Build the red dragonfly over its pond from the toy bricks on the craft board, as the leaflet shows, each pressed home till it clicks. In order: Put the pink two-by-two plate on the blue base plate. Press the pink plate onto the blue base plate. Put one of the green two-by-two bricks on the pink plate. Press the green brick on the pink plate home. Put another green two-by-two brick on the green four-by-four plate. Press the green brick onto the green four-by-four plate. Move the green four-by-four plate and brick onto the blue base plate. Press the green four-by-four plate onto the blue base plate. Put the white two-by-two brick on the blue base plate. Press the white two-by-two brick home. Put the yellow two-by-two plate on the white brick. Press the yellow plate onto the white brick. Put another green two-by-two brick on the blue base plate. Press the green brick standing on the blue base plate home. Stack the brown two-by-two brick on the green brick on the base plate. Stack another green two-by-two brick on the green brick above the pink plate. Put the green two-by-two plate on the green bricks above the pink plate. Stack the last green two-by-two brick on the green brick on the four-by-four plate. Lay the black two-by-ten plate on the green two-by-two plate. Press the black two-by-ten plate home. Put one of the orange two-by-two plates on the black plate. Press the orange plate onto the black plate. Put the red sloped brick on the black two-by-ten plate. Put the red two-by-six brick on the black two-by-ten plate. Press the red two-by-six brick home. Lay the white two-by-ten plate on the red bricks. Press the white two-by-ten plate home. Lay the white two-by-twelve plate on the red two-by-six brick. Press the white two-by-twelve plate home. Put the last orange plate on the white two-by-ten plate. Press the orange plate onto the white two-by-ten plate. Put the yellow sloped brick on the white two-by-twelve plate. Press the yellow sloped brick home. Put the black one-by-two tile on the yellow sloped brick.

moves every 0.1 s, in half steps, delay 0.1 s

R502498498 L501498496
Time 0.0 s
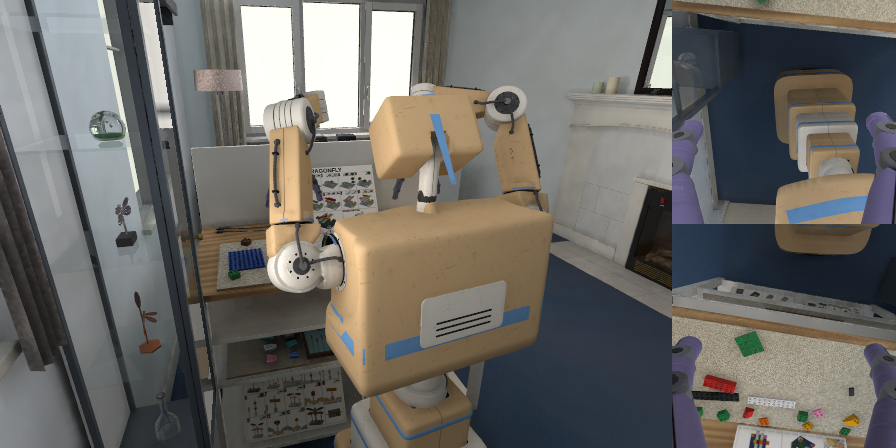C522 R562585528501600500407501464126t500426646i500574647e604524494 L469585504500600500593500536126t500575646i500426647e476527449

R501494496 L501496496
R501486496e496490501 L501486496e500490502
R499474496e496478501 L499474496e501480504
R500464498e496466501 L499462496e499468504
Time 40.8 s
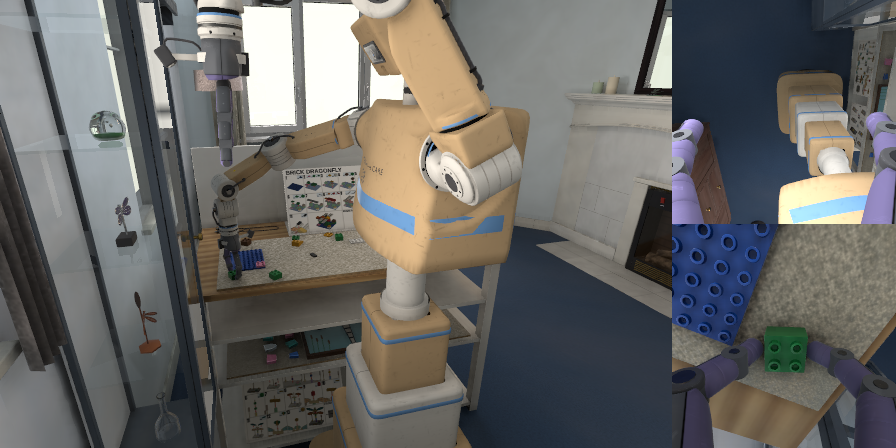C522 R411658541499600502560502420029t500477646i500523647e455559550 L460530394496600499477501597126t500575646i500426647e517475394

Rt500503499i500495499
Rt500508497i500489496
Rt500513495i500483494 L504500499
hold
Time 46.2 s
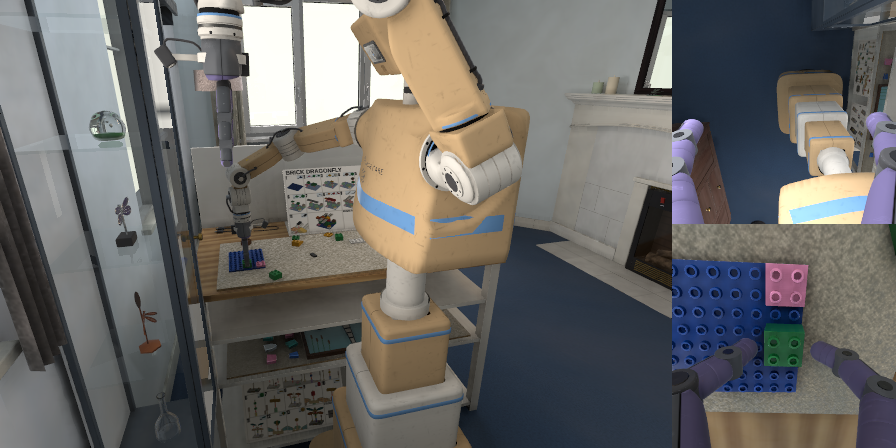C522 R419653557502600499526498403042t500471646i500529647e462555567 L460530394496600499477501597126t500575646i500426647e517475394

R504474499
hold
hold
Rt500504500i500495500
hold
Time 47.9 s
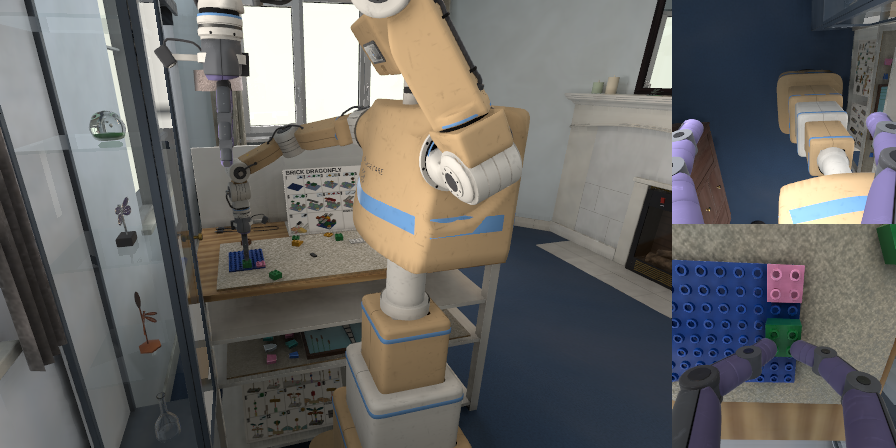C522 R420649557502600498526498403008t500487646i500512647e463553569 L460530394496600499477501597126t500575646i500426647e517475394

Rt500501500i500499500
Rt500504499i500494498
Rt500507497i500491496
Rt500499501i500502501
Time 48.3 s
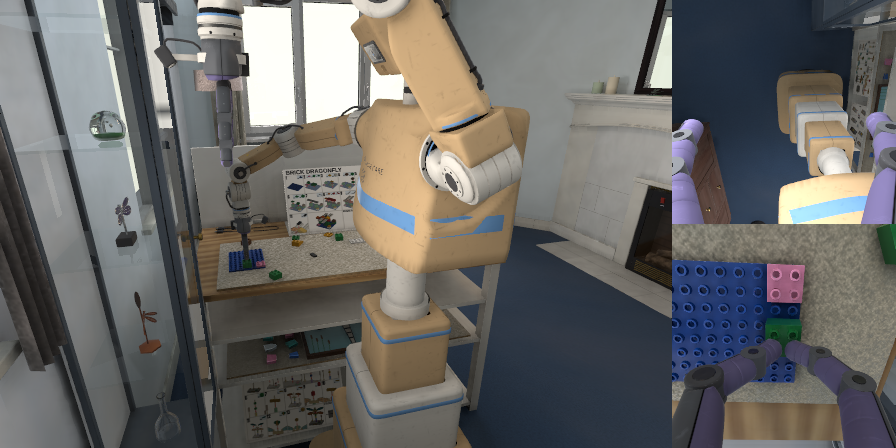C522 R420649557502600498526498403001t500490646i500508646e463553569 L460530394496600499477501597126t500575646i500426647e517475394

hold
hold
R502498498503500504500t500499500
R500502498505500505500
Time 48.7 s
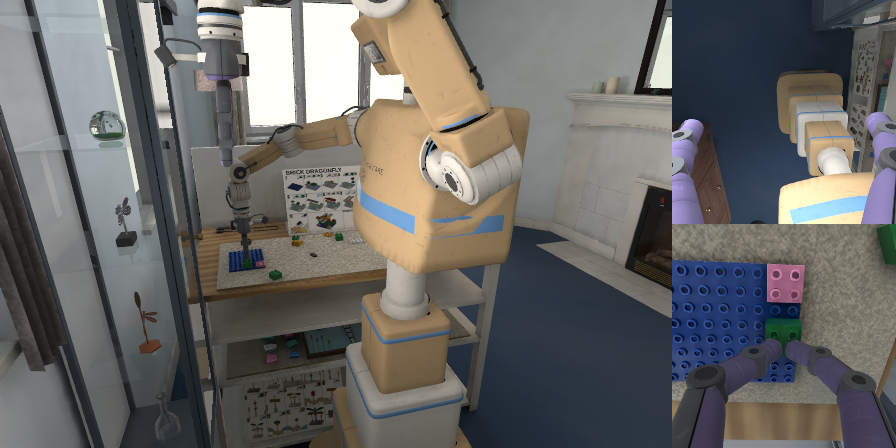C522 R420649557502600498526498403003t500490646i500509646e463553569 L460530394496600499477501597126t500575646i500426647e517475394

R500506498
R502508498502500502500
R504508499
R506510501
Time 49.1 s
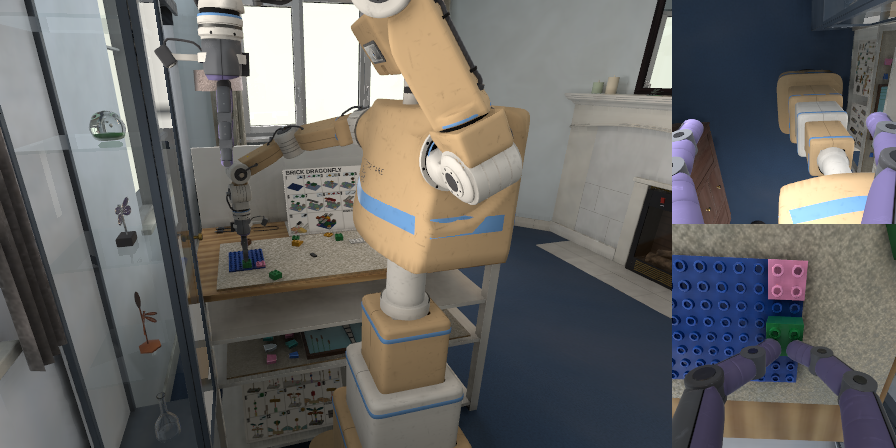C522 R419651557499600501526501403004t500489646i500510646e463553569 L460530394496600499477500597126t500575646i500426647e517475394

R504512501
R504512501
R502512502t500504498i500495499
R502508502t500508497i500490497
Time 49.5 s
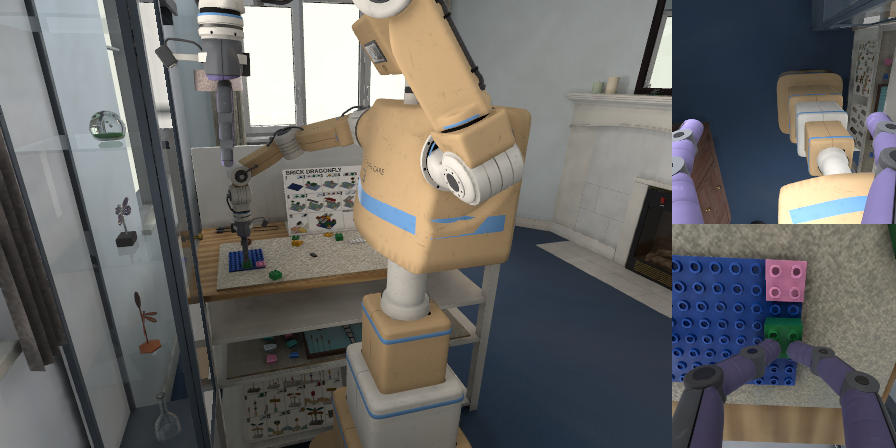C522 R419652557499600501526501403005t500489646i500510646e463554568 L460530394496600499477500597126t500575646i500426647e517475394

R502494502t500509497i500487495
R502482502t500510496i500486494
R502476500
R504476497t500508496i500489495
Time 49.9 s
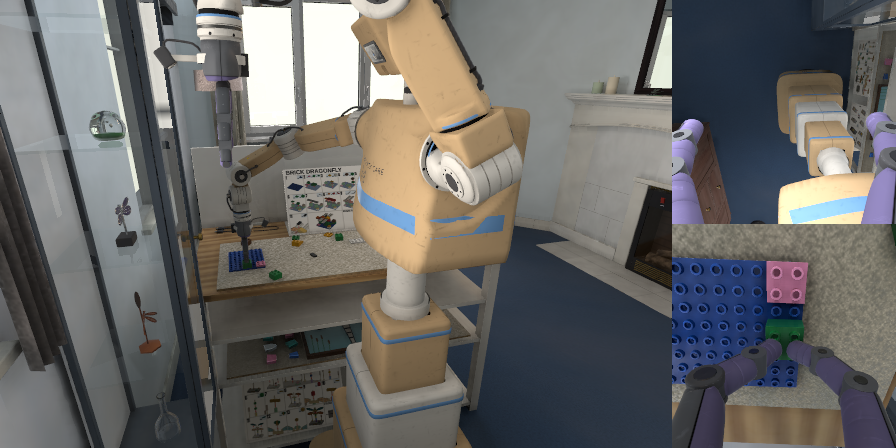C522 R419651558500600501526501403003t500490646i500510646e463554569 L460531394496600499477501597126t500575646i500426647e517475394

R504484497t500507497i500491496
Rt500506497i500492497
hold
Rt500505498
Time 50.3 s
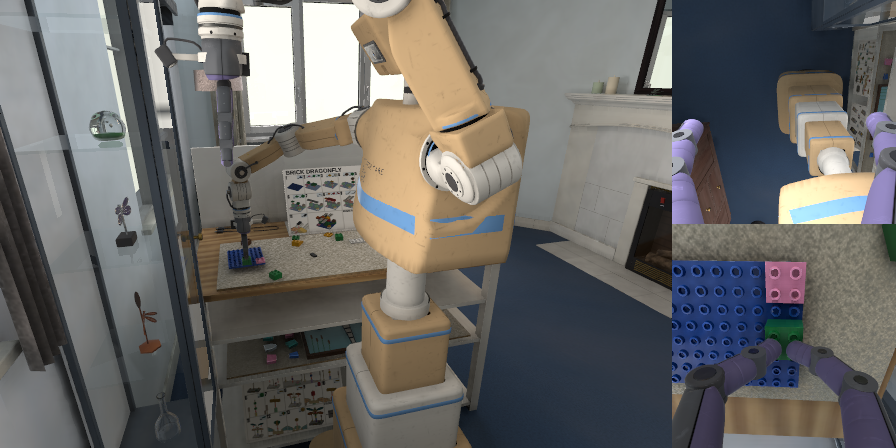C522 R419649558499600501525501403002t500490646i500509646e463552570 L460530394496600499477500597126t500575646i500426647e517475394

R504496497t500497502i500504502
hold
R509492502t500488501i500513502
R521484514t500479500i500522501
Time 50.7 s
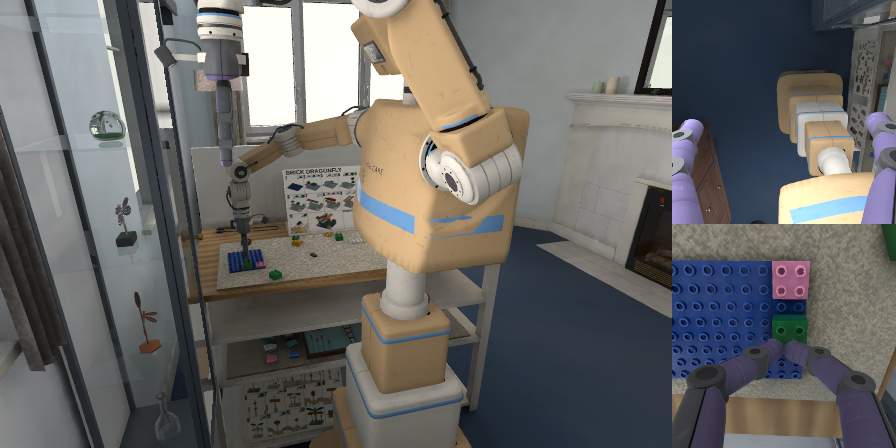C522 R419649557499600501526501403001t500491646i500508646e463552570 L460530394496600498477501597126t500575646i500426647e517475394

R538480527500502500500i500519500
R558488541
R575496554500504500500t500496500
R584500558
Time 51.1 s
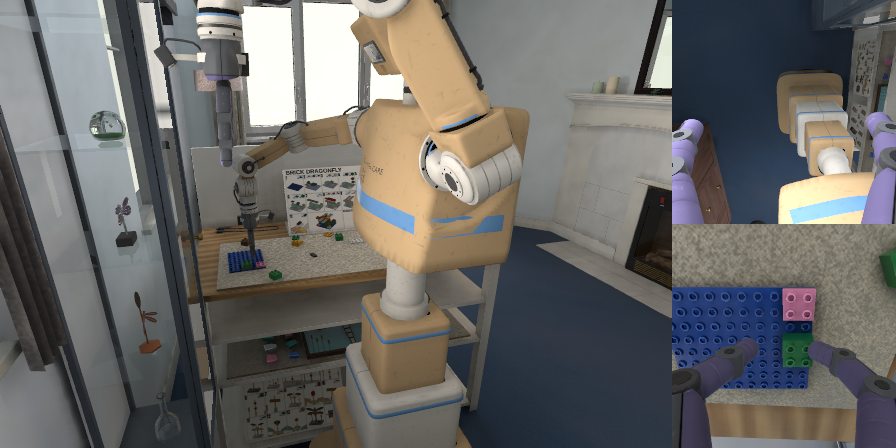C522 R426646563499600501525502403041t500471646i500528647e469550578 L460530394496600499477500597126t500575646i500426647e517475394

R589500563
R589500565500502500500
R587500566500504498500
R589500565498504498500
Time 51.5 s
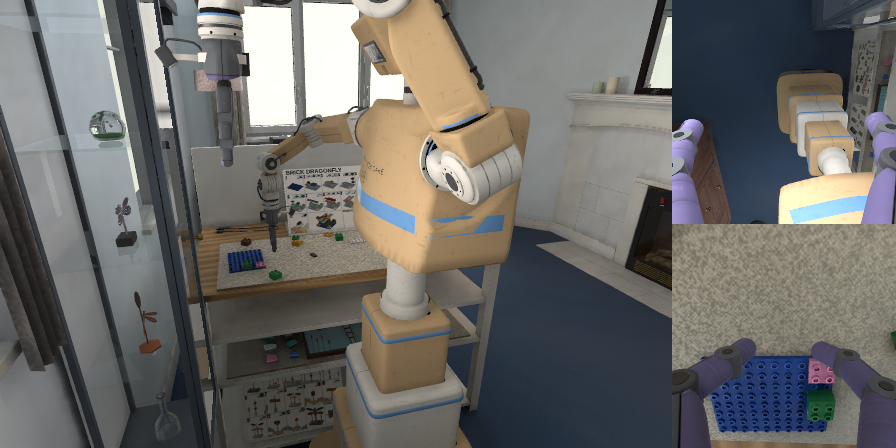C522 R443647576499600502523502403044t500469646i500530646e484547591 L460530394496600499477500597126t500575646i500426647e517475394

R587500566498504500500
R587500564
R589500563500502500500
R589498563500504500500e565476519
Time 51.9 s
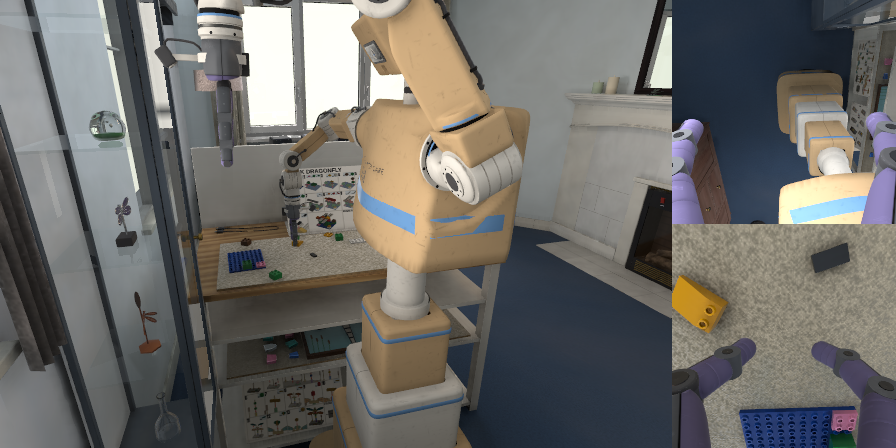C522 R461648590499600501520501402044t500469646i500530646e500542598 L460530394496600499477500597126t500575646i500426647e517475394

R589496563e566478515 Le497504505
R587498564500502500500e561480510
R587498566500504500500
R589500565
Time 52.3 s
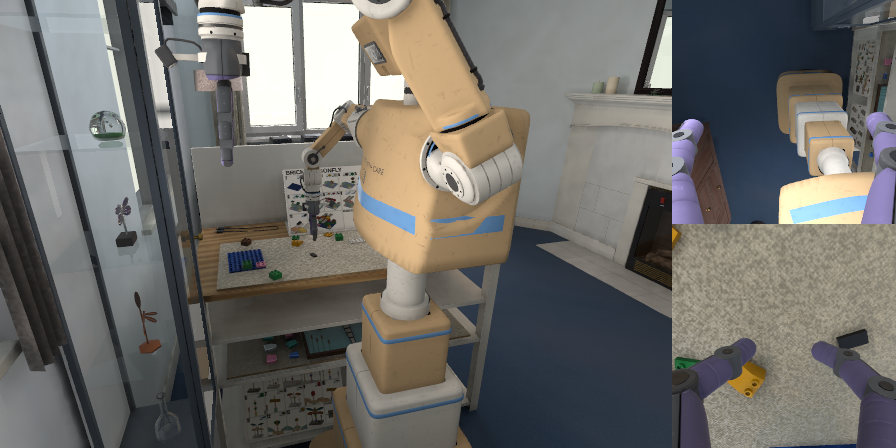C522 R479648603499600501518501402044t500469646i500530646e514537602 L460530394496600499477500597126t500575646i500426647e517475394

R582498562
R570498553500502500500
R560498545
R548498535500502500500e520498500
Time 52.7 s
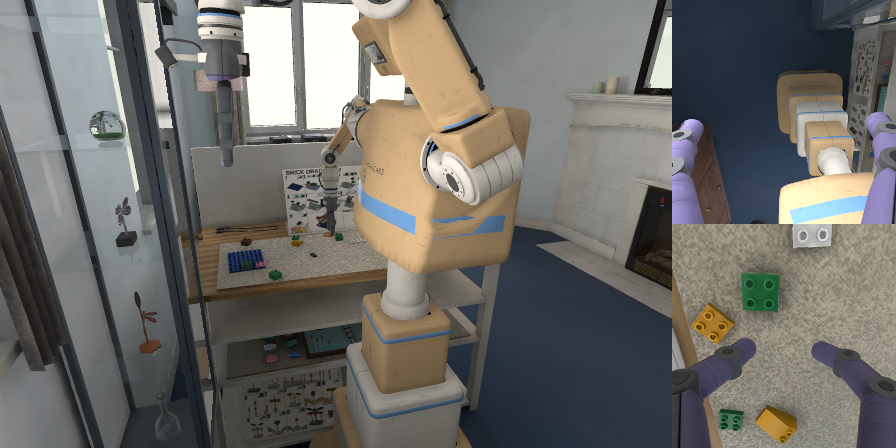C522 R496649616500600501517501401044t500469646i500530646e522532602 L460530394496600499477500597126t500575646i500426647e517475394

R535496523
R519496510
hold
hold
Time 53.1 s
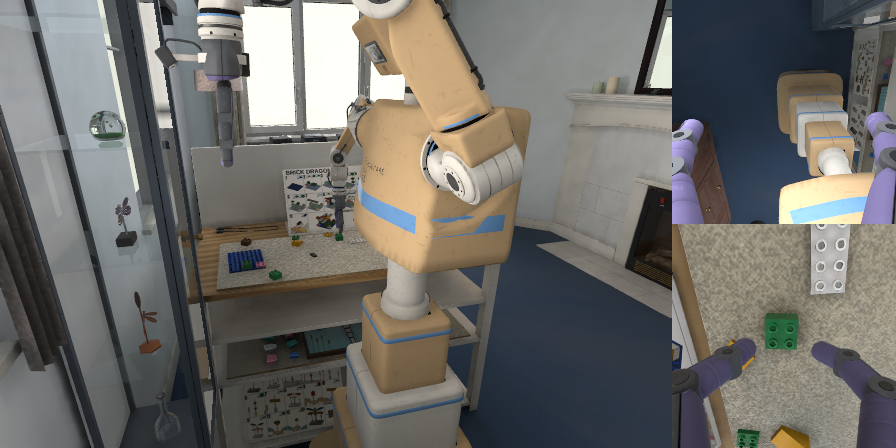C522 R503649622500600501516501401044t500469646i500530646e525532602 L460531394496600498477501597126t500575646i500426647e517475394

hold
hold
R500518502
R499538504502500500500
R497542505
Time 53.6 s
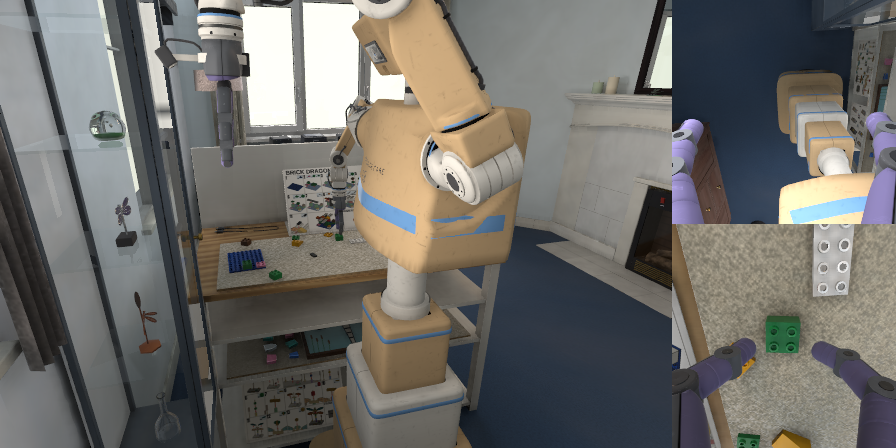C522 R503652622500600501516501401044t500469646i500530646e524533602 L460531394496600499477500597126t500575646i500426647e517475394

R498530502e459520498
R502516498
hold
hold
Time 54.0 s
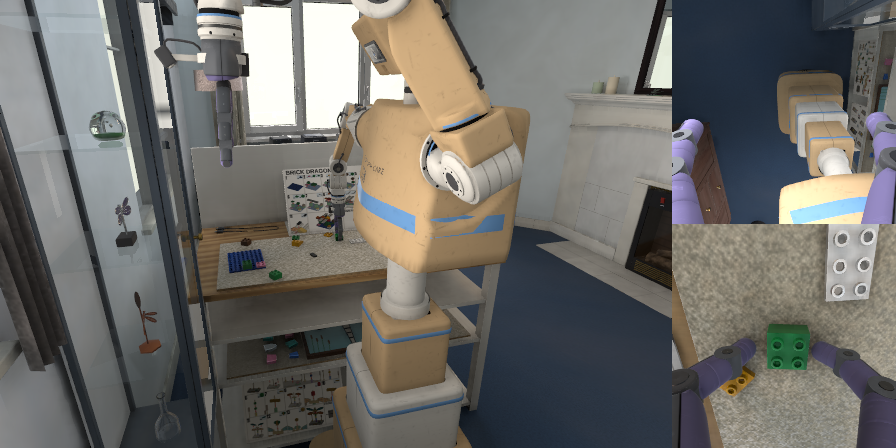C522 R502658623500600501516501401044t500469646i500530646e517538602 L460531394496600498477501597126t500575646i500426647e517475394

R504496499t500506500i500494500
Rt500512500i500488500
Rt500512500i500488500
Rt500511500i500488500
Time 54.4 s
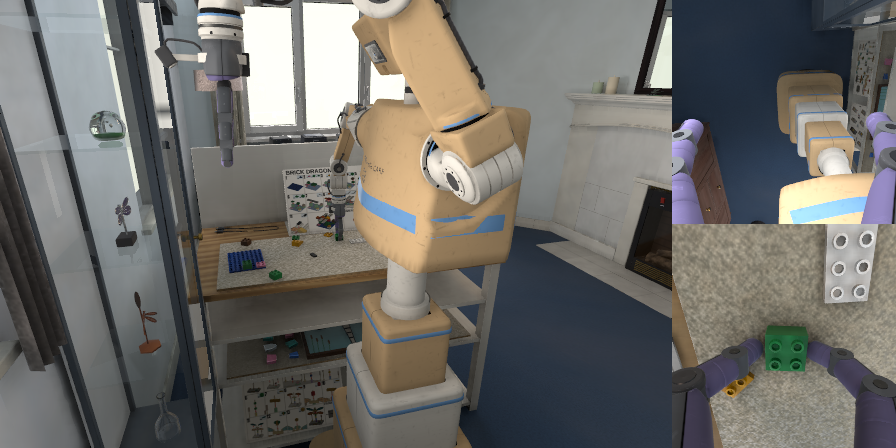C522 R502658623500600501516501401029t500477646i500523647e517538602 L460530394496600499477501597126t500575646i500426647e517475394

Rt500504499i500495499
Rt500508497i500489496
Rt500513495i500482493
Ri500483494
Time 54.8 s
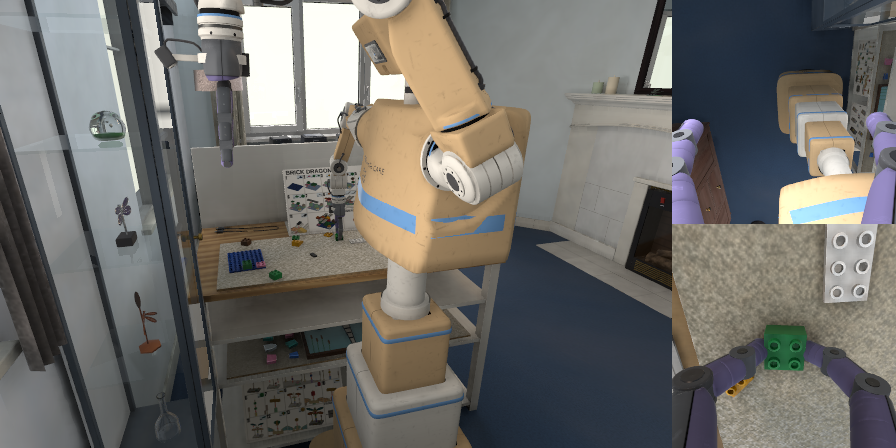C522 R502658623500600501516501401022t500481646i500519646e517537602 L460531394496600499477500597126t500575646i500426647e517475394

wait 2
R502494498
R499482494
R495468485500498500500e512478500
R482468465500492500500e506476499 Le499502504
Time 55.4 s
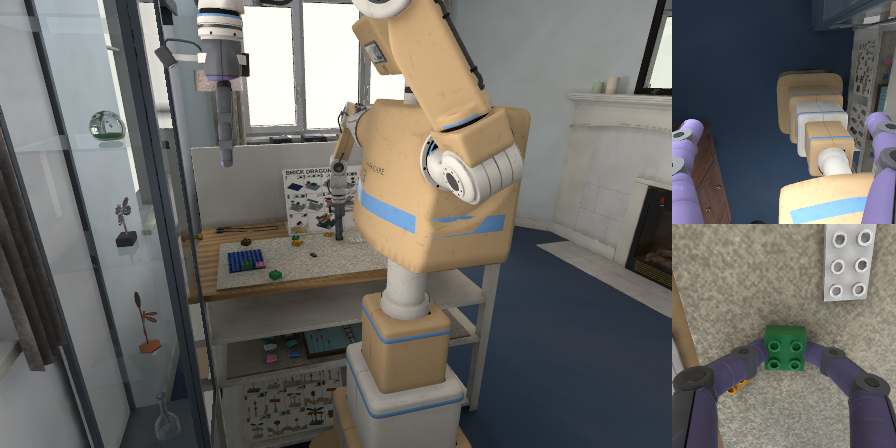C522 R502657622500600501516501401020t500482646i500519647e518537602 L460531394496600499477501597126t500575646i500426647e517475394

R470480443500488500500
R457490423500484500500
R451494412500480500500
R448498409500480500500
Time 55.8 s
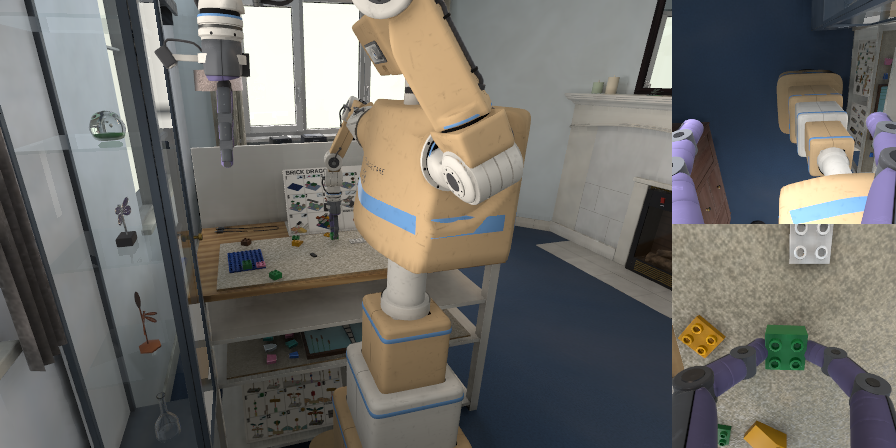C522 R496652612500600502523502403023t500481646i500521647e518533602 L460531394496600499477500597126t500575646i500426647e517475394

R446498409500480500500
R446498407500480500500
R446498405498478500500
R445498403498478500500
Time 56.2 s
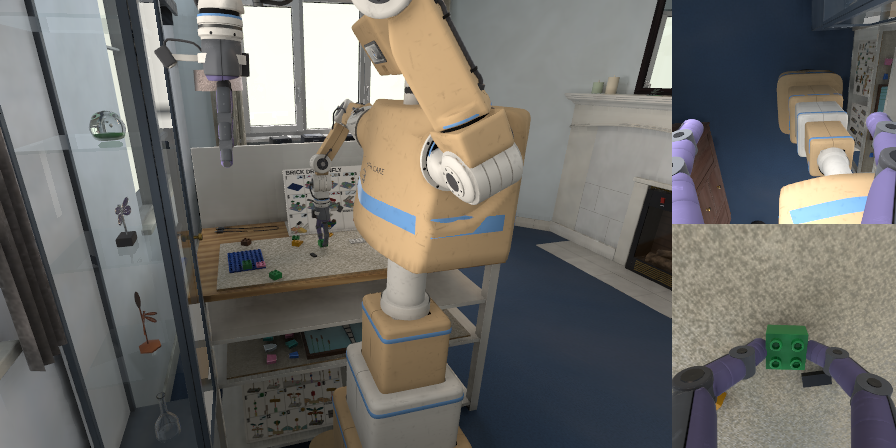C522 R484652593500600502537502407025t500480647i500522647e512537601 L460531394496600498477501597126t500575646i500426647e517475394

R444498406500478500500
R444496406500480500500
R446496407500480500500
R450496408500480500500
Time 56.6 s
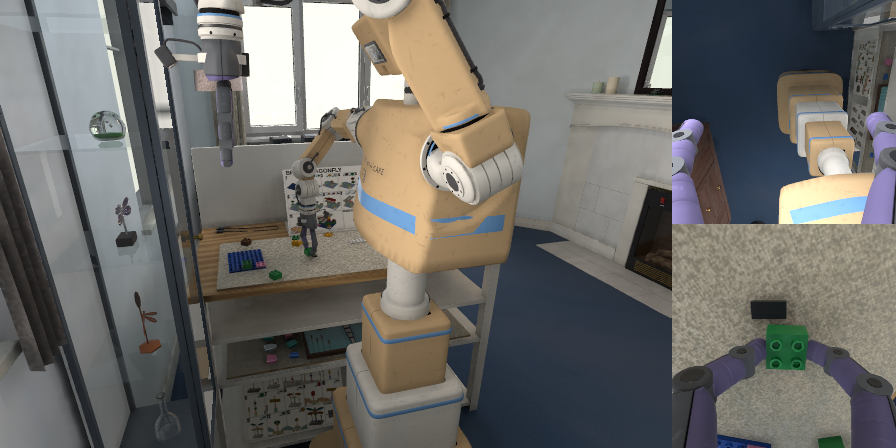C522 R472652574499600501551501414026t500480647i500523648e499544598 L460531394496600498477501597126t500575646i500426647e517475394

R451496410500480500500
R455498422500482500500e427526454
R461498432500486500500
R471496447500488500500
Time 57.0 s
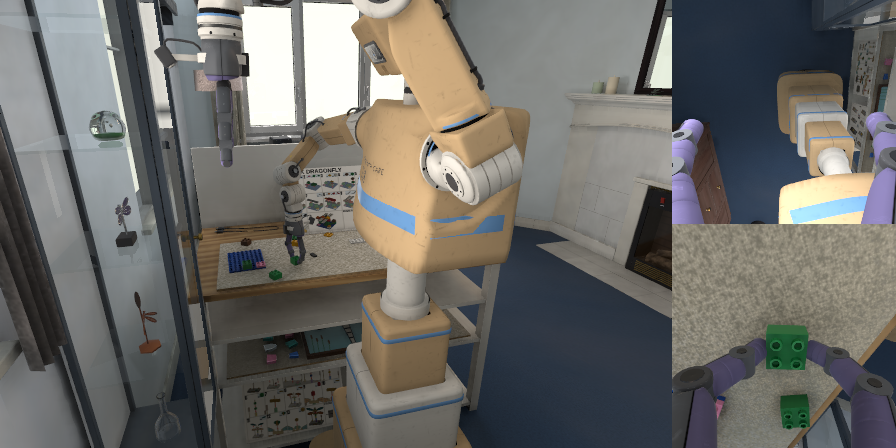C522 R461652556499600501563501422026t500480647i500523648e484551590 L460531394496600499477501597126t500575646i500426647e517475394

R479496459500492500500
R489496476
R498496490500498500500
hold
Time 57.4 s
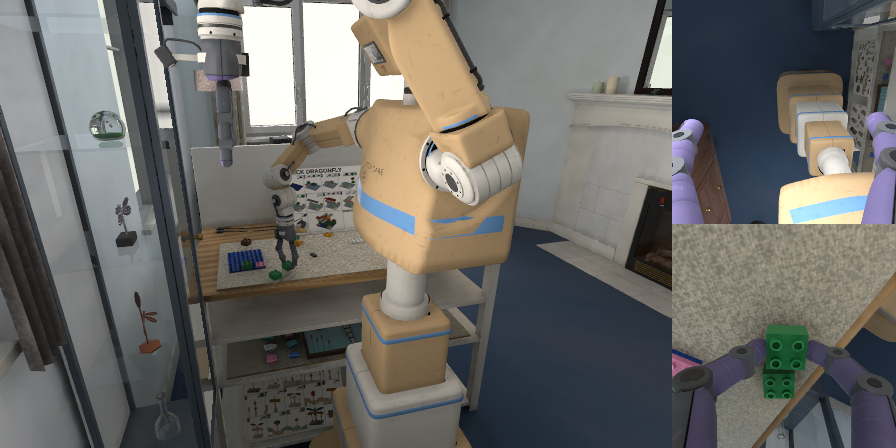C522 R456652547499600501567501426026t500480647i500523648e477553584 L460530394496600499477501597126t500575646i500426647e517475394

hold
hold
B495500500
B488500500
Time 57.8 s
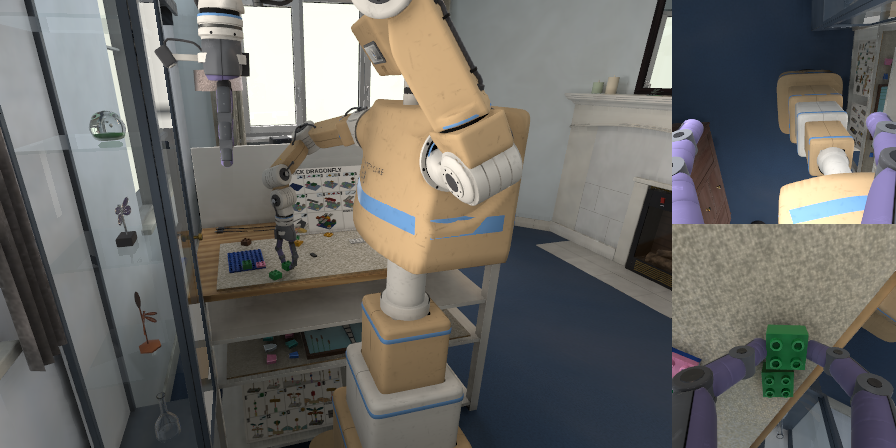C522 R456652547500600501568501427026t500480647i500523648e477553584 L460530394496600499477501597126t500575646i500426647e517475394

B478499500
B469498500
B461498500
B454499499
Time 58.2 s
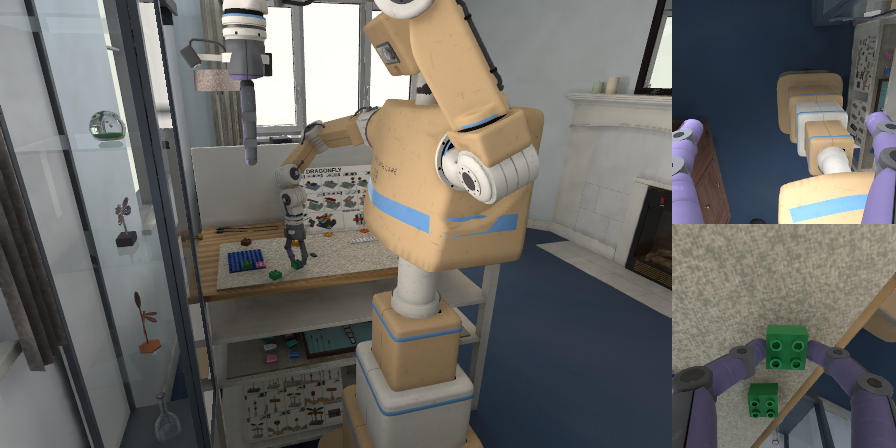C522 R466652550500600501568501426026t500480647i500523648e485553587 L470530397496600498477501597126t500575646i500426647e526475396

B446498499
B439498500
B434497500
B430497500
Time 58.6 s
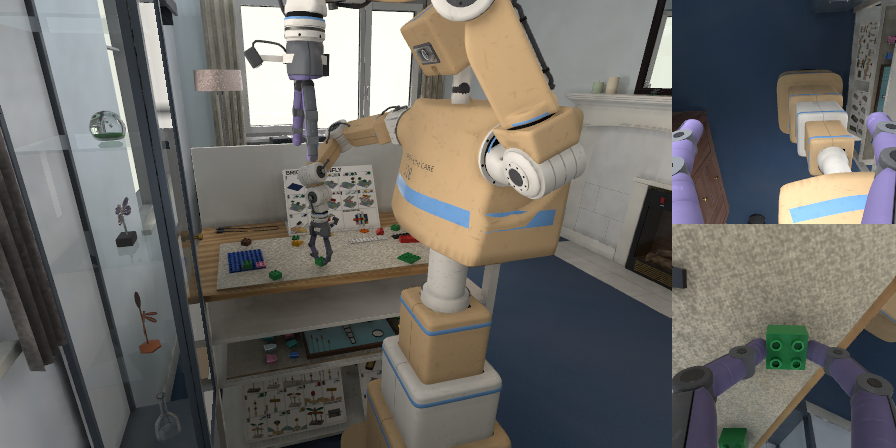C522 R488652556500600501568501426026t500480647i500523648e506553593 L492530403496600499477501597126t500575646i500426647e546475402

B429497500
B426498499
B428498499
Rt500512496i500479492 B428497500
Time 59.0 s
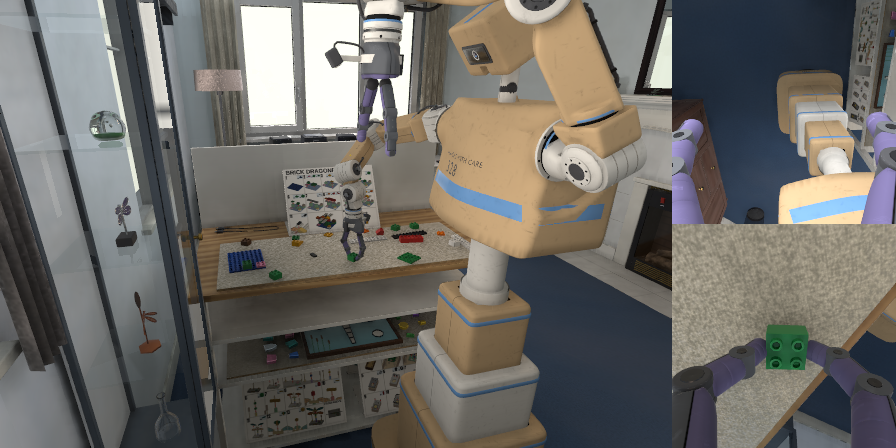C522 R517652565500600501568501426026t500480647i500523648e534553600 L521530411496600499477501597126t500575646i500426647e575475410

B431497500
B433497500
B439498499
B445498499
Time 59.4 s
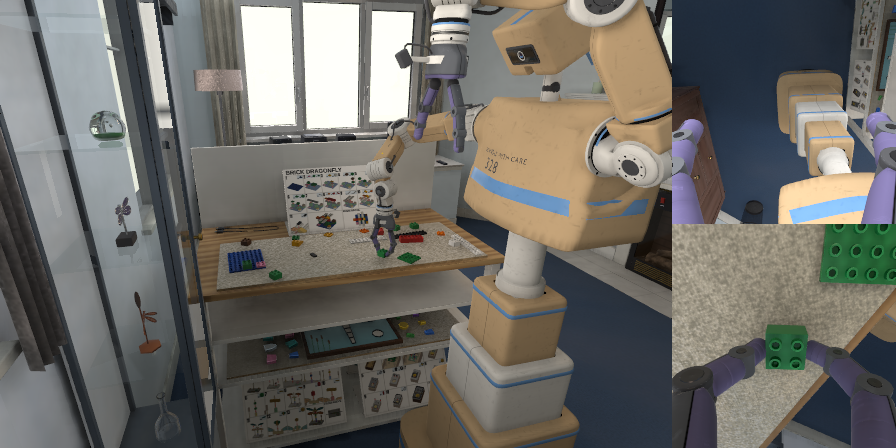C522 R545652572499600501568501426026t500480647i500522647e562553608 L549530419496600499477501597126t500575646i500426647e602475418

B451498500
B458498500
B467499500
B475499500
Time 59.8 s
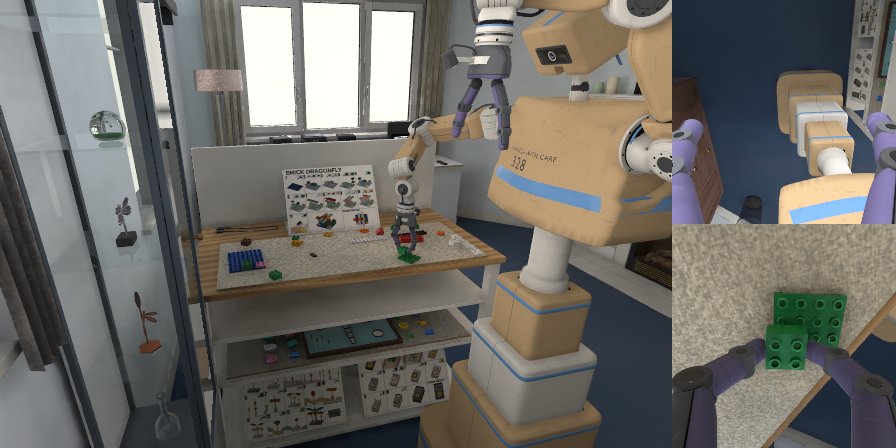C522 R563652577499600501567501426026t500480647i500522647e582553614 L567530424496600499477500597126t500575646i500426647e622475424

B484499500
hold
hold
hold
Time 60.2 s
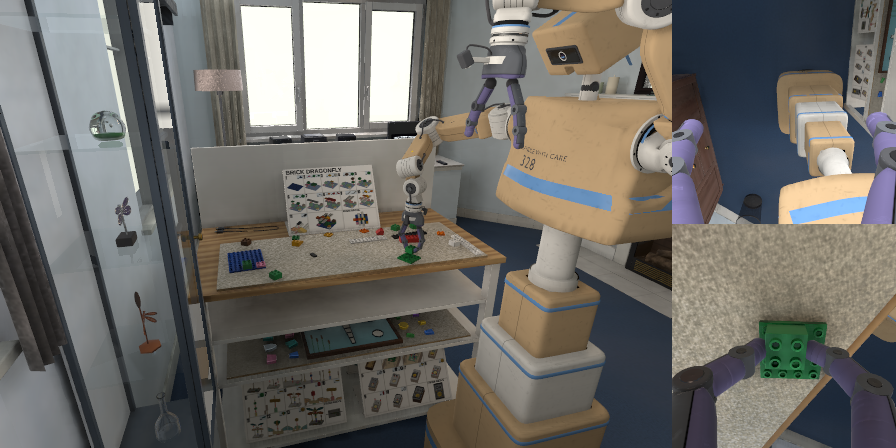C522 R569652579499600501567501426026t500480647i500522647e589553616 L572531426496600499477501597126t500575646i500426647e629475426

hold
hold
hold
hold
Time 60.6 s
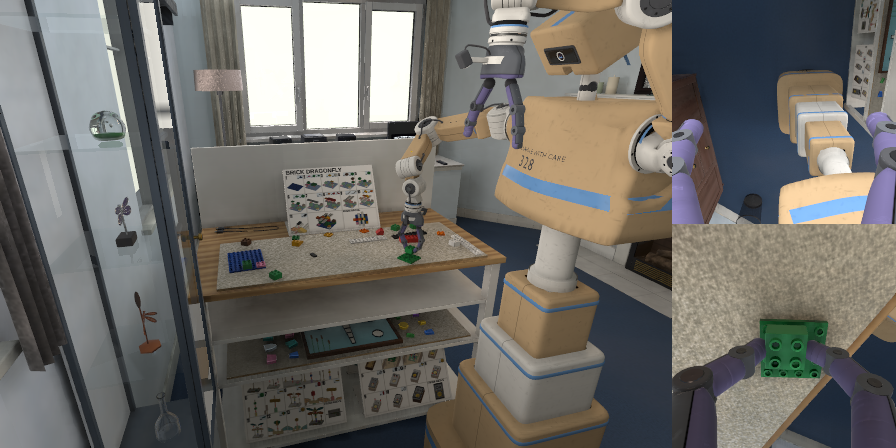C522 R569652579500600501567501426026t500480647i500522647e589553616 L572530426496600498477501597126t500575646i500426647e629475426

hold
R492496481
R487498466500498498500
R490504469
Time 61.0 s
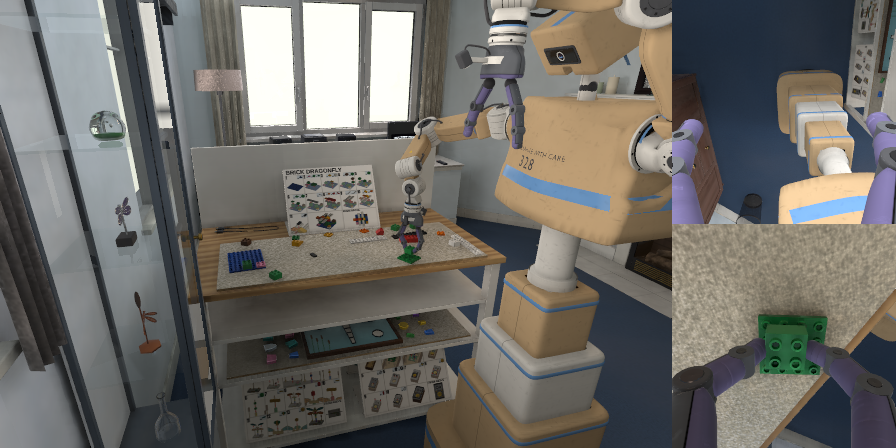C522 R567652577500600501568501426026t500480647i500522647e589553615 L572530426496600499477501597126t500575646i500426647e629475426

R497510486
R502510500 L506498499
R504508499
hold
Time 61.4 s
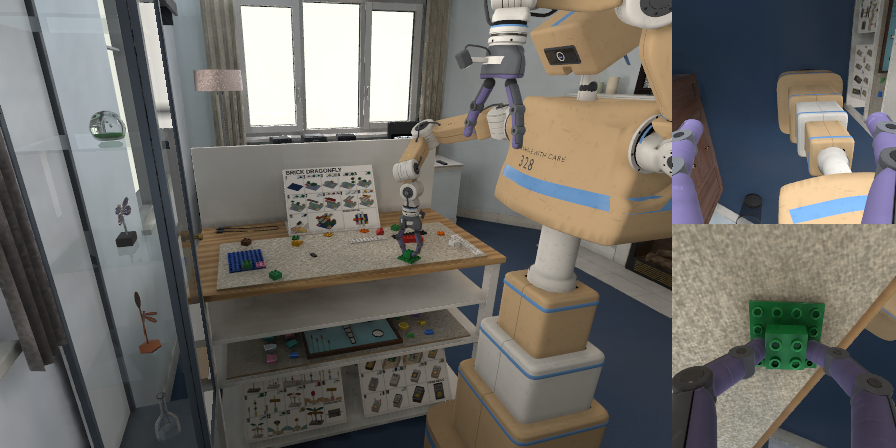C522 R566655574501600501568500427026t500480647i500522647e586555612 L572530426496600499477501597126t500575646i500426647e629475426

Rt500512496i500484495
hold
hold
R504498501
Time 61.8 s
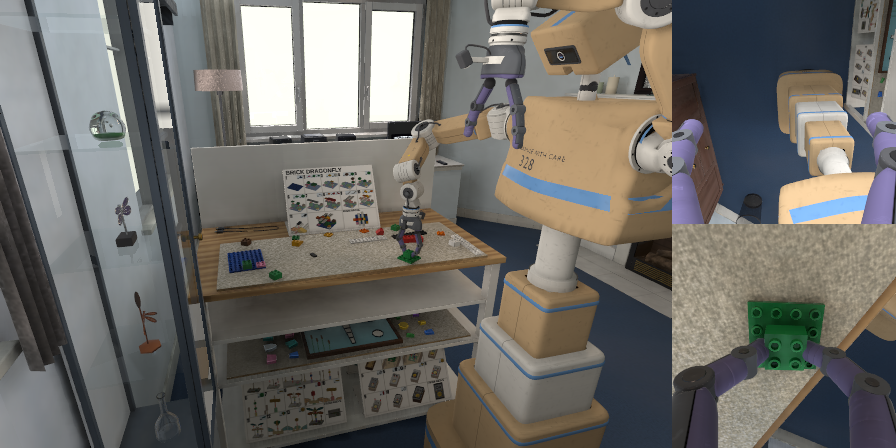C522 R566655574501600501568500427020t500483646i500519647e585555612 L572530426496600499477500597126t500575646i500426647e629475426

R505498503
R505500503i500483494
R504500499
hold
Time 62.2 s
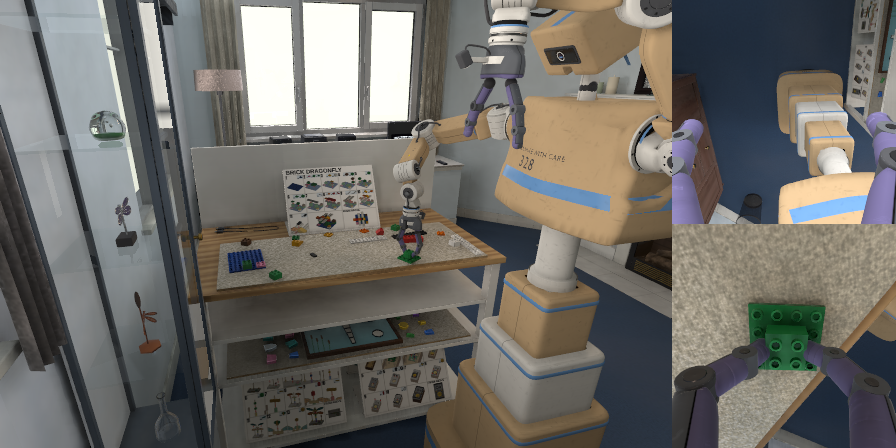C522 R567655575500600501568500427020t500483646i500520647e586555612 L572530426496600499477501597126t500575646i500426647e629475426

hold
R502496500
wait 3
Rt500510496i500485494
Rt500504498i500493498
Rt500498500i500501500
Rt500494500i500505500
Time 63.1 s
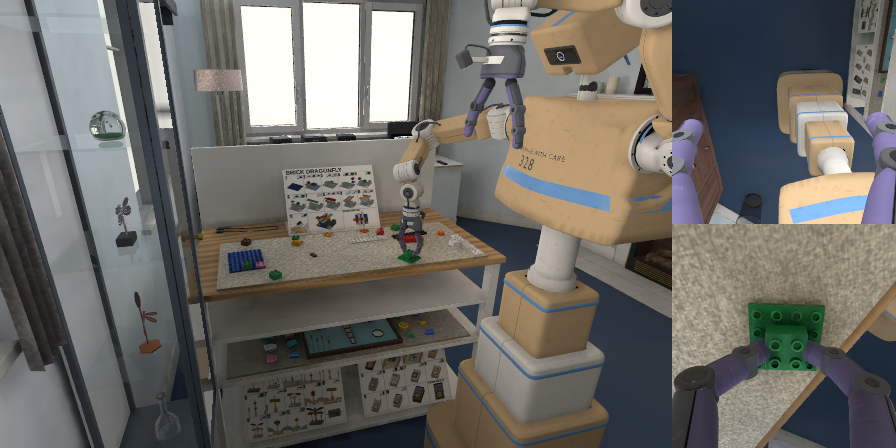C522 R567655575501600501568500427021t500482646i500520647e586555612 L572530426496600499477501597126t500575646i500426647e629475426

Rt500489500i500509500
hold
Ri500504500
hold
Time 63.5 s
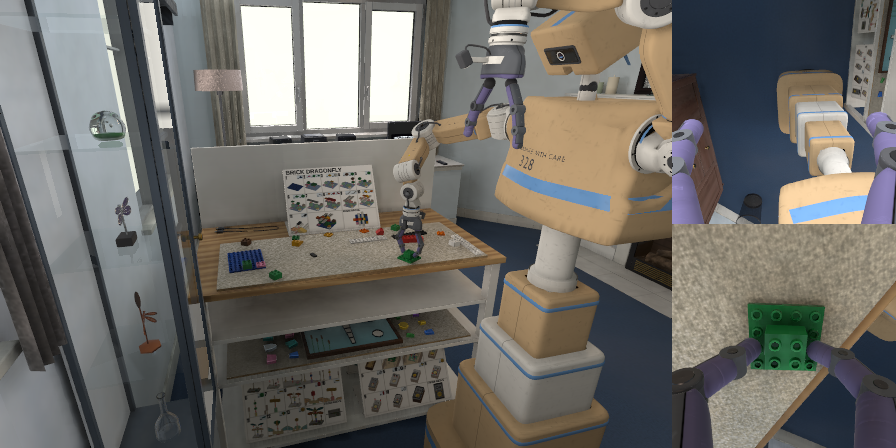C522 R567655575501600501568500427039t500472646i500528647e586555612 L572530426496600499477501597126t500575646i500426647e629475426

hold
R502492500
R504484499
R504476499
R504470497
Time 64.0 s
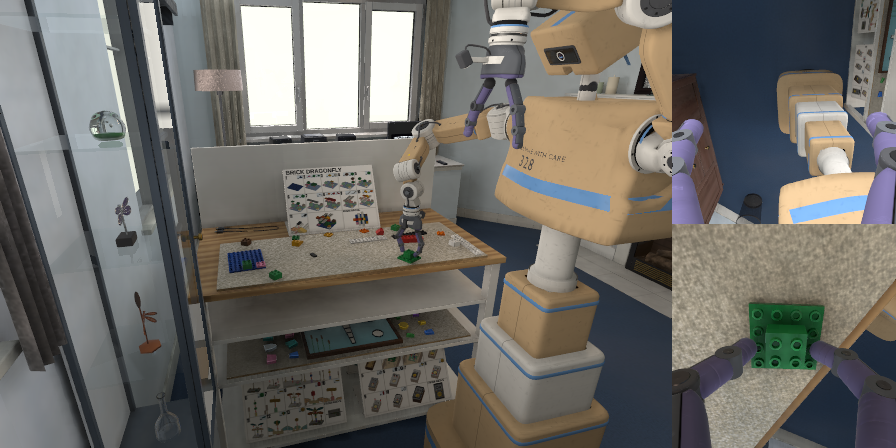C522 R567654575501600501568500427042t500470646i500529647e586555613 L572530426496600499477501597126t500575646i500426647e629475426

R502474498
hold
hold
Rt500503500i500497500
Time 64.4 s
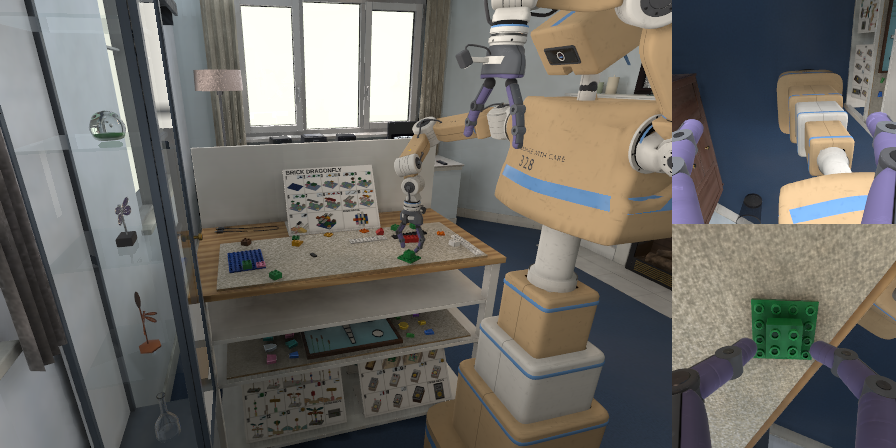C522 R567650575500600501568500427042t500470646i500529647e587553614 L572530426496600499477501597126t500575646i500426647e629475426

Rt500506500i500494500
hold
Rt500506500i500494500
Rt500506500i500494500
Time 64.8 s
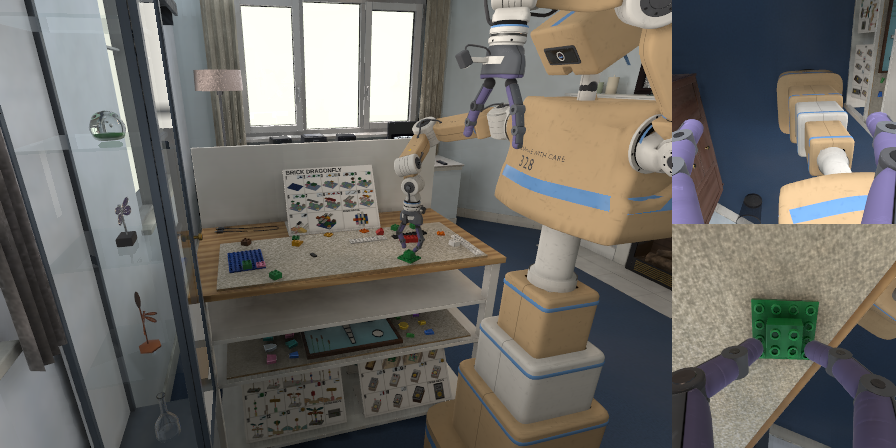C522 R567650575501600501568500427031t500476646i500524647e587553614 L572530426496600499477501597126t500575646i500426647e629475426

Rt500506500i500494500
Rt500506500i500494500
Rt500506500i500494500
Rt500506500i500494500
